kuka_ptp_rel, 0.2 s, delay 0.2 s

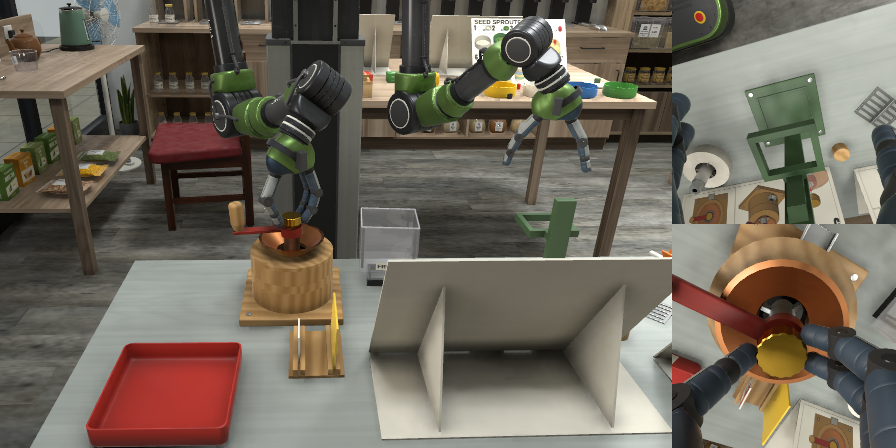R joints -33 7 109 -43 -110 -105, 458 -56 919, 0 1 -100, -52 85 0, 31, tips 0 -27 146, 12 21 147, -12 21 147. L joints 32 -3 133 -23 -96 -152, 365 448 990, 0 0 -100, 36 93 0, 126, tips 0 75 145, 12 -74 147, -12 -74 147. Torso joints 656. Base. Camera 1419 -37 1356, -90 6 -43, 6 100 1

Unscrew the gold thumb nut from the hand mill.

R: GRIP(12.6)
R: SET_thumb({thumb_x 0.0, thumb_y 1.3, thumb_z -0.5})
R: SET_index({index_x 0.0, index_y -1.9, index_z -0.8})
R: SET_middle({middle_x 0.0, middle_y -2.6, middle_z -1.0})
L: PTP_REL {A1 0.05, A2 -0.03, A3 0.04, A4 0.04, A5 0.01, A6 -0.03}
